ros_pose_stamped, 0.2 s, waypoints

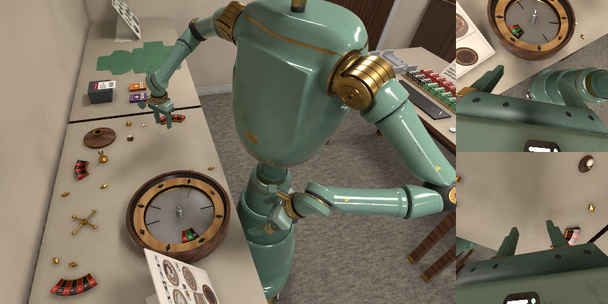R 232 -464 950, 0 1 -100, 30 -95 0, 57. L 267 194 1026, 27 -58 -77, -90 -43 1, 110. Base. Camera 669 512 1754, -47 -56 -68, -78 62 3
right_pose: {position: {x: 0.2322, y: -0.4641, z: 0.9501}, orientation: {x: -0.988, y: -0.152, z: -0.003, w: 0.003}}
right_gripper: {position: 0.0573}
left_pose: {position: {x: 0.2672, y: 0.1941, z: 1.0256}, orientation: {x: 0.795, y: -0.503, z: 0.286, w: 0.184}}
left_gripper: {position: 0.1100}
base: {forward: 0.0000, left: 0.0000, turn_left: 0.000}

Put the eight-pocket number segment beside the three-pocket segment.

right_pose: {position: {x: 0.1886, y: -0.5188, z: 0.9401}, orientation: {x: -1.000, y: -0.006, z: -0.001, w: 0.000}}
left_pose: {position: {x: 0.2674, y: 0.1933, z: 1.0258}, orientation: {x: 0.795, y: -0.503, z: 0.286, w: 0.184}}
base: {forward: 0.0001, left: -0.0005, turn_left: 0.000}
